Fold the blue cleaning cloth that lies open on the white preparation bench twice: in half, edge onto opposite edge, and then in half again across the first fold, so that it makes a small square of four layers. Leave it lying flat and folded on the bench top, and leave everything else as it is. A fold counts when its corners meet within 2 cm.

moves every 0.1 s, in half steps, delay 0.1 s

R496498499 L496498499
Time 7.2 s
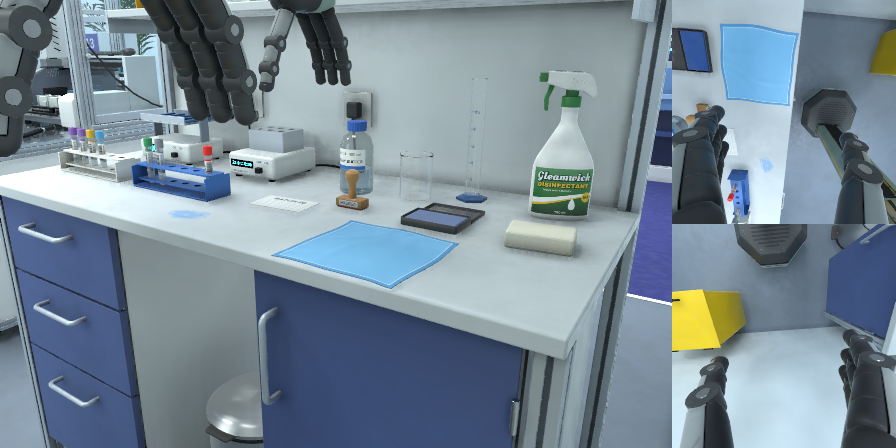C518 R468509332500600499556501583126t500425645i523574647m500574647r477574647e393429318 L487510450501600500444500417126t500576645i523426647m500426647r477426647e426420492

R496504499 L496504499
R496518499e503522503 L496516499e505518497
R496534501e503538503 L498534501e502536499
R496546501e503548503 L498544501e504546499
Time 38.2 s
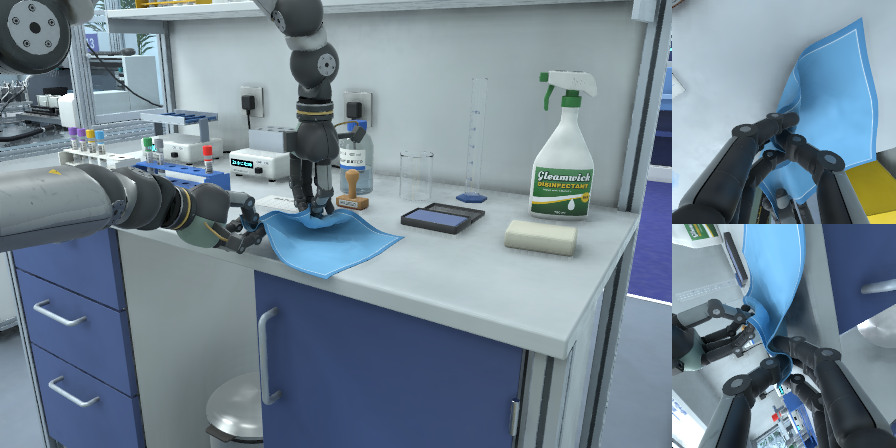C518 R464568457551540576455588484000t500497645i523497644m500513649r477496644e405531329 L490564476502600499553498415000t500500643i523507644m500486650r477504644e433443496

R501490496514510516500 L490486535481470486500
R501490496516510519500 L490488535481470484500
R504488495517512521500 L490490535481470484500
R504490493518512524500 L491492533483472485500
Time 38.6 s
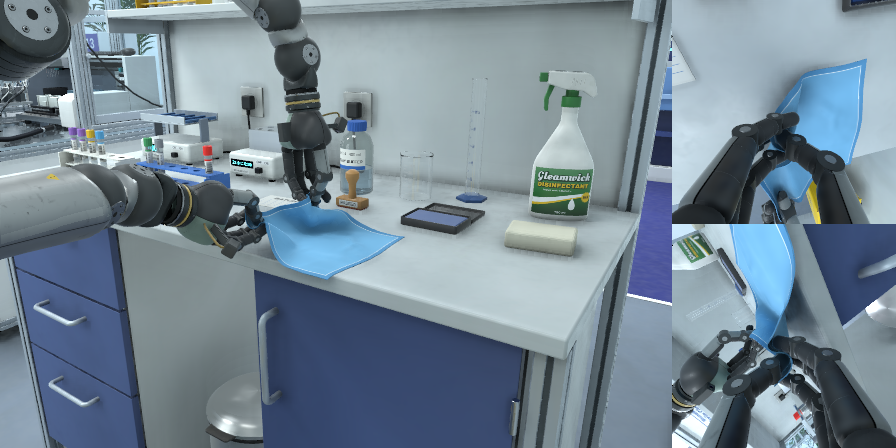C518 R465566457552539576442581498000t500498645i523497644m500513650r477496644e403535329 L489562483515598486569480431000t500500643i523507644m500486650r477504644e418443504

R504490493520512526500 L491492533486470484500
R507488491522514527500 L491494531488468482500
R506488493518514524500 L490494528488472484500
R504492495512508516500 L493496519493482490500
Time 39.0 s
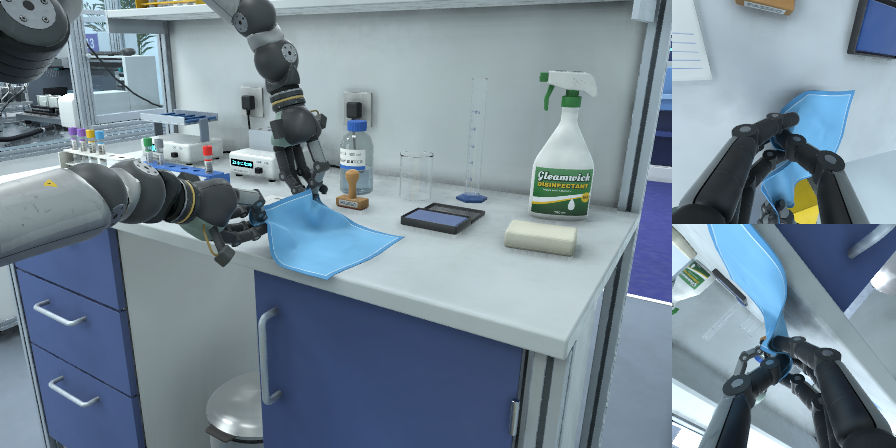C518 R467564455552538577428567516000t500498645i523497644m500513650r477496644e400540329 L487561490530593481579464451000t500500643i523507644m500486650r477504644e406445508

hold
hold
L499498498500500500500
L496498499
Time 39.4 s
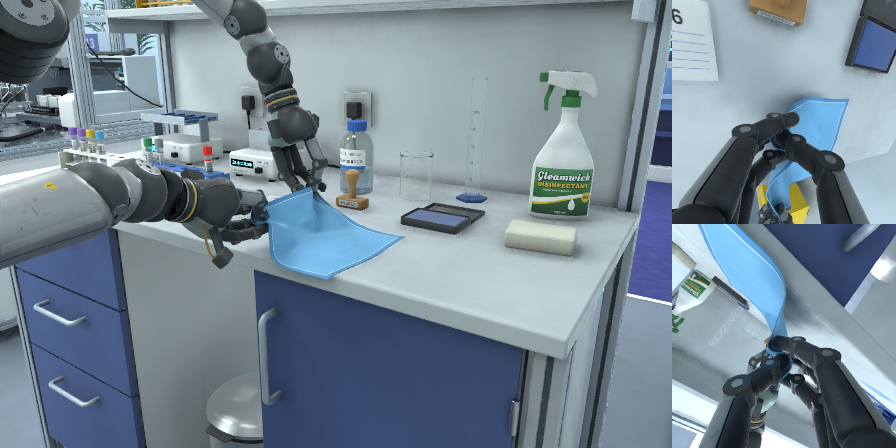C518 R468564455552538577426565518000t500498645i523497644m500513650r477496644e400541329 L487560491532593482580463453000t500500643i523507644m500486650r477504644e404445509

hold
R502492494513508514500 L505492495502502501500
R512484487528518535500 L520484487503504503500
R518480480537522548500 L528482483503504505500
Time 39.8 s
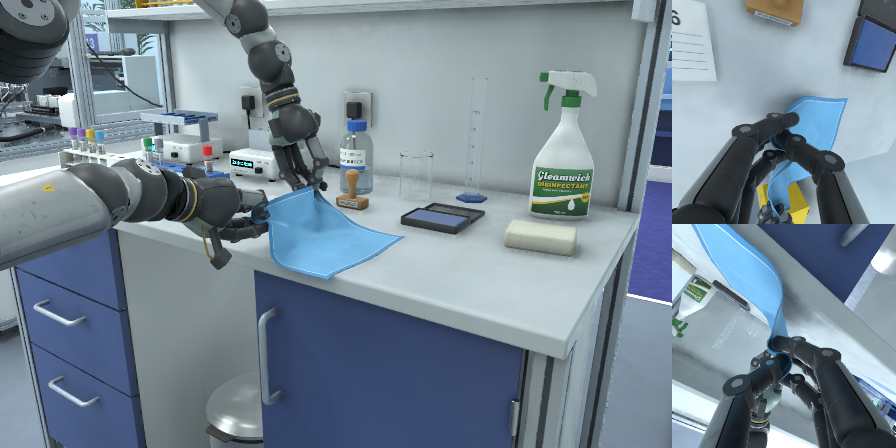C518 R469562454552536577420553529000t500498645i523497644m500513650r477496644e398544329 L489559490531593482580464452000t500500643i523507644m500486650r477504644e406445508

R519484478537522548500i500499500 L528484483502504507500
R518488480538522550500 L527486485503504505500
R519490483538522550500 L525490484503504505500
R519494483539522548500 L525494484505502505500
